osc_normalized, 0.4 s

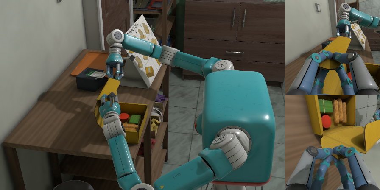R 555 -213 153, -9 68 -73, 79 49 36, 0, tips 0 -8 120, 10 0 122, 0 5 122, -6 0 122. L 530 0 187, 35 -93 6, -75 -24 62, 1, tips 0 9 121, 9 0 124, 0 -6 122, -5 0 122. Base. Camera 159 1238 953, 15 -85 -51, -99 -17 -2

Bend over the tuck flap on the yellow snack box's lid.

[0.002, 0.001, 0.001, 0.000, 0.000, 0.000, 1.00, 0.000, -0.031, 0.028, 0.041, 0.000, 0.053, 0.000, 0.034, 0.047, -0.031, 0.003, 0.053, -0.038, 0.022, 0.121, 0.007, 0.462, -0.001, 0.90, 0.000, 0.139, 0.088, 0.241, 0.000, 0.185, 0.000, -0.196, 0.157, -0.206, 0.000, 0.169, 0.000, 0.000, 0.000]
